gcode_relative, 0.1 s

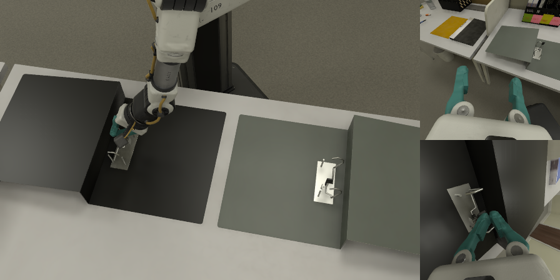R 192 -433 828, -37 -53 -77, -54 -55 64, 0. L 384 325 1047, 82 -26 -50, -44 -85 -29, 72. Camera 822 -528 1805, -43 24 -87, 55 83 -4

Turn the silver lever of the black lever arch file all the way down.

T1 G91 G1 X4.0 Y-4.3 Z-5.1
